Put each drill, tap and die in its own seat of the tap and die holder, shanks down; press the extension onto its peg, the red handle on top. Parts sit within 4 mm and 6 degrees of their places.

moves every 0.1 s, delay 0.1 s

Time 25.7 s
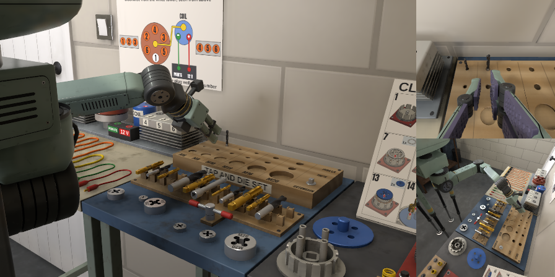C517 R507581523546565560579500439014e393555459

R482499485483500513500e508471501
R482498485483500513500e510475502
R483498485484500513500
R483499484483500513500
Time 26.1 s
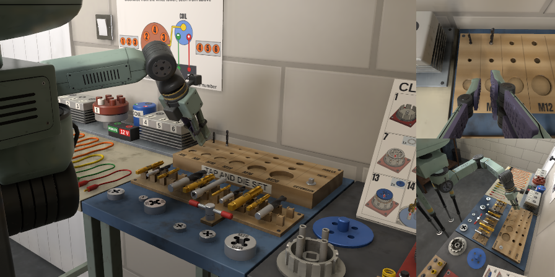C517 R499580517533584542579500439014e395544459

R483498484483500513500
R483498485484500513500
R483498485484500513500
R483500485483500513500
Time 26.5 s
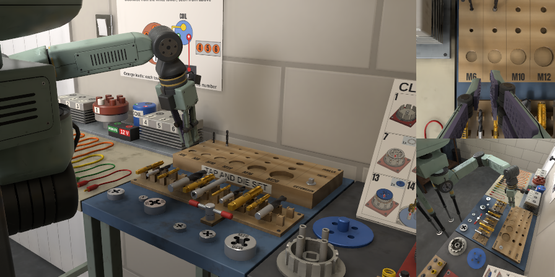C517 R492579510516596521579500439014e400537460

R483501485483500513500
R483505486483500514500
R485508487484500514500
R488513490484500514500
